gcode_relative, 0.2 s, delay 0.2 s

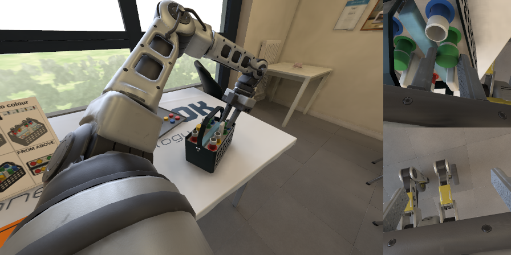R 351 -198 1047, 0 0 -100, 0 -100 0, 110. L 428 361 909, -38 4 -92, -9 -100 0, 29. Base. Head 58 36. Camera 86 74 1192, 43 69 -59, 85 -53 0

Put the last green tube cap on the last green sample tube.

T2 G91 G1 X0.3 Y-0.1 Z-4.1 A0.0 B0.0 C0.0 S0.5
